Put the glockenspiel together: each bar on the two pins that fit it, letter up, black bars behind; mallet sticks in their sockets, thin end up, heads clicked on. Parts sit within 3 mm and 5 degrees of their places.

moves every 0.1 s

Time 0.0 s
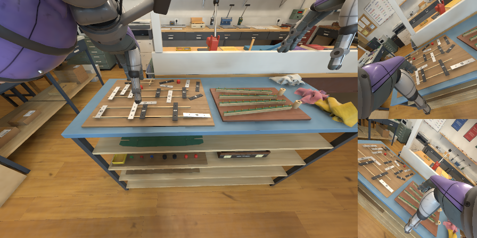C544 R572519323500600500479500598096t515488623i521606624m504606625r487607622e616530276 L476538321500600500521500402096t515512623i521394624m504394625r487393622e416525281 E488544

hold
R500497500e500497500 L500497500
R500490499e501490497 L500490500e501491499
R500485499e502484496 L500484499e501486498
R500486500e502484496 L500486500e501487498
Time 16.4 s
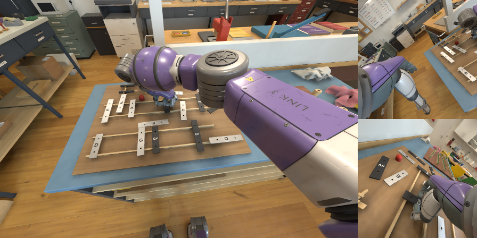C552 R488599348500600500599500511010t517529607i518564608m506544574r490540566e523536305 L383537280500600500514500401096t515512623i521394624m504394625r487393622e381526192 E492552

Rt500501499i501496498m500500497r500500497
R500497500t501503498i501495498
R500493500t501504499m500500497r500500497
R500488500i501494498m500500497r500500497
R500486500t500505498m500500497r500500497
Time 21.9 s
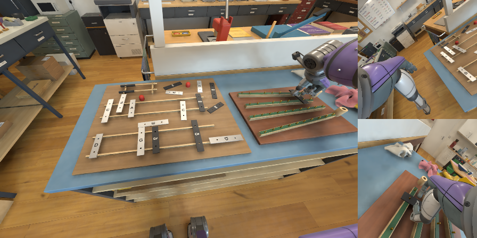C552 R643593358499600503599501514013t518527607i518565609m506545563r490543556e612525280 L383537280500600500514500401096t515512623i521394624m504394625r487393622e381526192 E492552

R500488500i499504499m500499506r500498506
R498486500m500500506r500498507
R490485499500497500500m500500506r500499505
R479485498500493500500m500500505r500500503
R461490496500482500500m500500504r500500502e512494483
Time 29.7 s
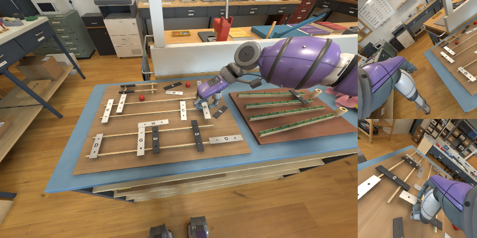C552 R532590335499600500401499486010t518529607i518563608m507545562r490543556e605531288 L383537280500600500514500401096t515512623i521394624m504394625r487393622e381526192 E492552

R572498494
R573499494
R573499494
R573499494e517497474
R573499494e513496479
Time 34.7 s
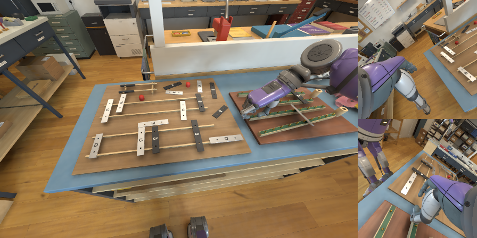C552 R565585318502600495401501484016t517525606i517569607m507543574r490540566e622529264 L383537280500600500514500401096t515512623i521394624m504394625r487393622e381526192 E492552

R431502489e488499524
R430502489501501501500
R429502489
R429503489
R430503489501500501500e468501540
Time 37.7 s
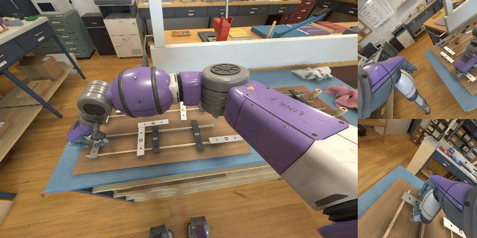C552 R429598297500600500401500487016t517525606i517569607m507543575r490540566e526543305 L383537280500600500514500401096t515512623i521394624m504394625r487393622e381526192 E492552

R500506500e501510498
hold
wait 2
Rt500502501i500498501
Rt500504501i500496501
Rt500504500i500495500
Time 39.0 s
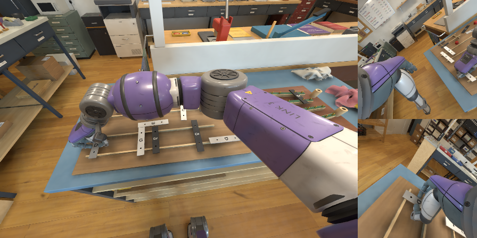C552 R429599297500600501401500487010t518529606i518564608m507543572r490540564e526545305 L383537280500600500514500401096t515512623i521394624m504394625r487393622e381526192 E492552

R500495500t500507497i501492497m500500497r500500497
R500490500m500500497r500500497
R500487500m500500497r500500497
R500487500m500500497r500500497
R500491500
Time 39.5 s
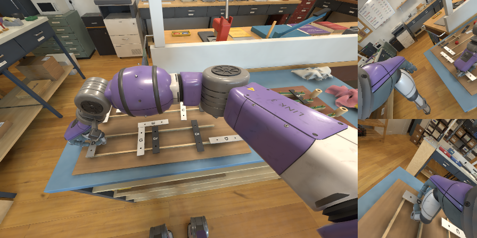C552 R429594297500600501401500487010t518529606i518564608m507544567r490541559e526543305 L383537280500600500514500401096t515512623i521394624m504394625r487393622e381526192 E492552

Rm500500497r500501498
hold
hold
Rt500506497m500501498r500501499 B500498500
B500493500
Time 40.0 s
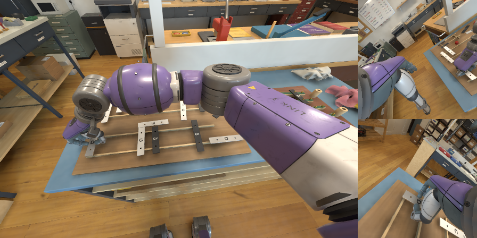C552 R429594297500600501401500487010t518529607i518564608m507544563r490542557e526542305 L383537280500600500514500401096t515512623i521394624m504394625r487393622e381526192 E492552

B500485500
B500477500
B500470500
B500466500
B500466499
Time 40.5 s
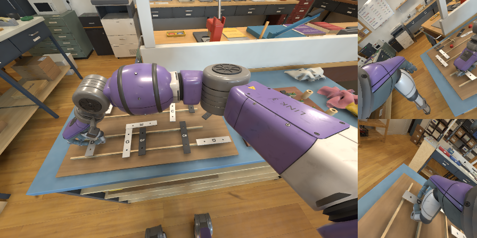C552 R429593297500600501401500487010t518529607i518564608m507545563r490542556e525542305 L383537280500600500514500401096t515512623i521394624m504394625r487393622e379526192 E492552

B500468499
B500471500
B500478500
B500485500
hold
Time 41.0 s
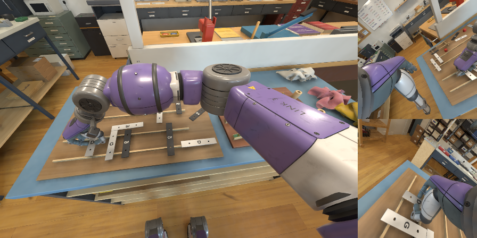C552 R428593297500600501401500487010t518529607i518564608m507545563r490542556e526542305 L383537280500600500514500401096t515512623i521394624m504394625r487393622e380526192 E492552

hold
hold
hold
hold
hold
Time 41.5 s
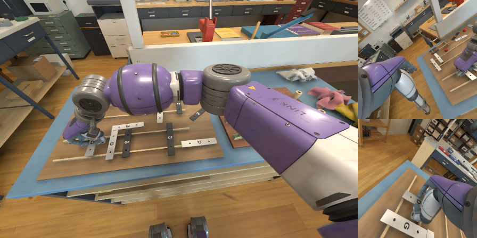C552 R429593297500600501401500487010t518529607i518564608m507545563r490542556e526542305 L383537280500600500514500401096t515512623i521394624m504394625r487393622e381526192 E492552

hold
hold
R513496502
R529493505
R547493508
R560496510e559498509
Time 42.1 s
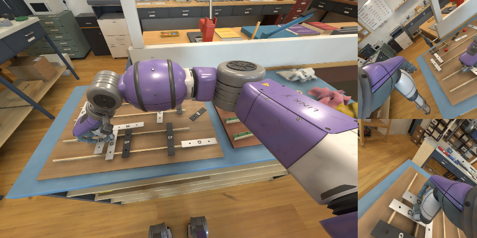C552 R439591299499600501401500487010t518529607i518564608m507545563r490542556e537542308 L383537280500600500514500401096t515512623i521394624m504394625r487393622e381526192 E492552

R566499511e566497505
R568499511e567497499
R570500511e569498493
R570499511499499499500e568497487
R570499511e566497481
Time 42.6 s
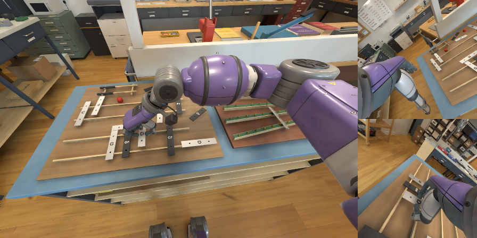C552 R474591305499600501401499487010t518529607i518564608m507545563r490542556e572540306 L383537280500600500514500401096t515512623i521394624m504394625r487393622e381526192 E492552

R570499511e563496475
R571500512e562496469
R570499512e557495465
R570499512e552493462
R570499511e546492460
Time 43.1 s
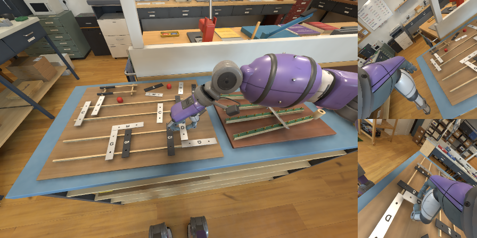C552 R509590310499600501401499486010t518529607i518564608m507545563r490542556e602538290 L383537280500600500514500401096t515512623i521394624m504394625r487393622e381526192 E492552

R570500511e540492459
R571499512e535491459
R570499512
R569499512
R570500512500499499500
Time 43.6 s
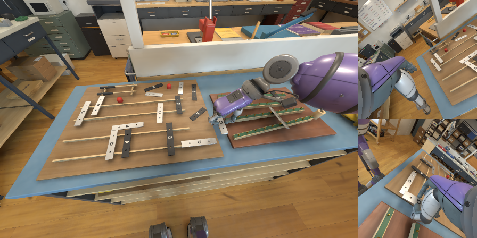C552 R544589316499600501401499486010t518529607i518564608m507545563r490542556e619534270 L383537280500600500514500401096t515512623i521394624m504394625r487393622e381526192 E492552

R570500512
R569499512
R570499512
R569499512
R569499512
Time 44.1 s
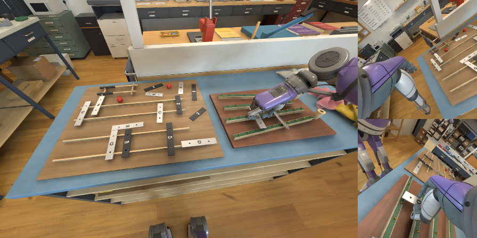C552 R580589321499600501401500485010t518529607i518564608m507545563r490542556e624531259 L383537280500600500514500401096t515512623i521394624m504394625r487393622e381526192 E492552

R569499512
R569500512499499499500e496499511
R567500512
R564500512
R552504509
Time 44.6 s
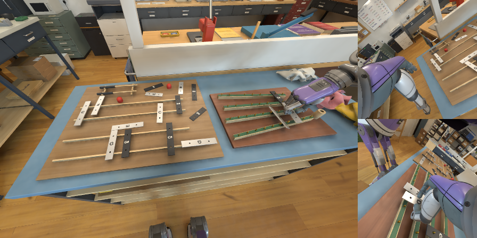C552 R611588326499600500401499485010t518529607i518564608m507545563r490542556e621532265 L383536280500600500514500401096t515512623i521394624m504394625r487393622e381526192 E492552

R539506507
R522505504
hold
hold
hold
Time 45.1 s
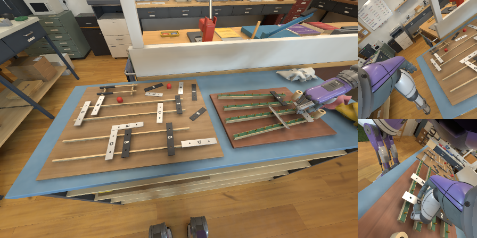C552 R625590328499600500401499485010t518529607i518564608m507545563r490542556e617534272 L383536280500600500514500401096t515512623i521394624m504394625r487393622e381526192 E492552

hold
R499501502498501500500
R499501503497501500500
R499502503497501500500
R499503501
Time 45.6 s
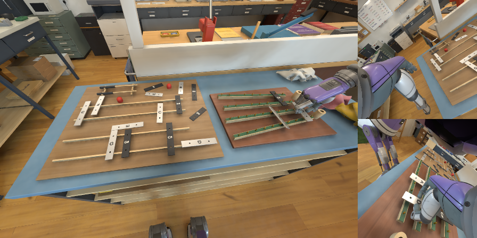C552 R625590329500600497401499486010t518529607i518564608m507545563r490542556e615534275 L383536280500600500514500401096t515512623i521394624m504394625r487393622e381526192 E492552

R500504500
R500505500
R500506500
R500507500
R500505500
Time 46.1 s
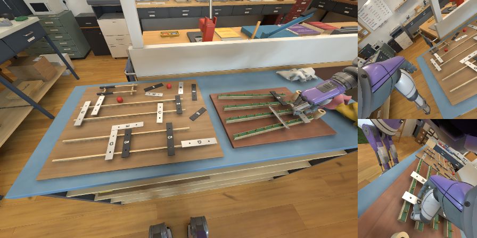C552 R625593329500600497401499486010t518529607i518564608m507545563r490542556e615535276 L383536280500600500514500401096t515512623i521394624m504394625r487393622e381526192 E492552

R500504500
hold
hold
hold
R500499500t500503498i501496498
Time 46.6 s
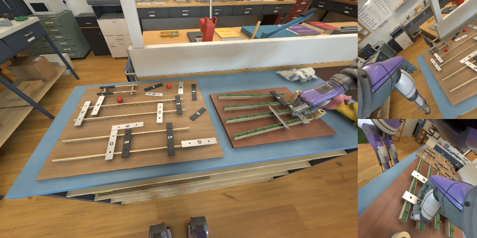C552 R625594329500600497401499486010t518529607i518564608m507545563r490542556e614536276 L383536280500600500514500401096t515512623i521394624m504394625r487393622e381526192 E492552

Rt500501500i500499500
R500498500t500499500i500501500
R500498500t500498500i500502500
R500494500t500497500i500503500
R500491500t500497500i500504500m500499505r500499504
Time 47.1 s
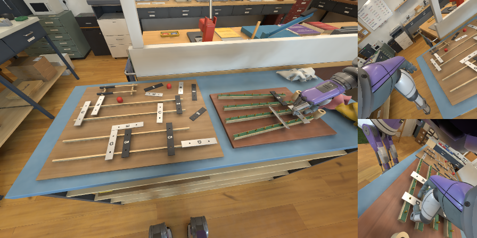C552 R625592329500600497401499486014t517527607i518566608m507544563r490542556e615535276 L383536280500600500514500401096t515512623i521394624m504394625r487393622e381526192 E492552

R500487500m500499506r500498506
R498486500m500500506r500498506
R488485501501500500500m500500506r500499505
R474485502m500500505r500500504
R455491502502501500500
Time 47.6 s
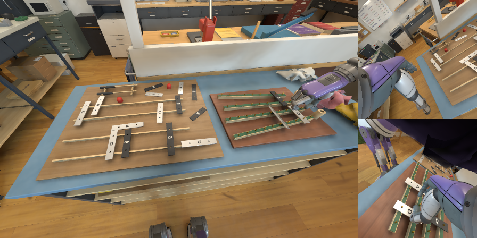C552 R618585330500600498401500486016t517525607i518569608m507543573r490540565e618533272 L383536280500600500514500401096t515512623i521394624m504394625r487393622e381526192 E492552

R441497502502502501500e512493478
R431501501503502501500e509494482
R429502502503502502500
R428502502503501502500m500500501
R427503503503501502500
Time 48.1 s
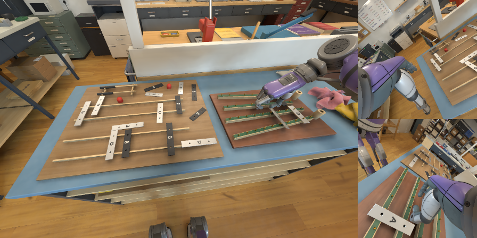C552 R587586331500600502401500488016t517525607i518569608m507544574r490540566e621531265 L383537280500600500514500401096t515512623i521394624m504394625r487393622e381526192 E492552

R429503502503502501500
R427503502503502502500
R429502503503502502500
R428503503503501501500e483504527
R428502503504501501500e480504529
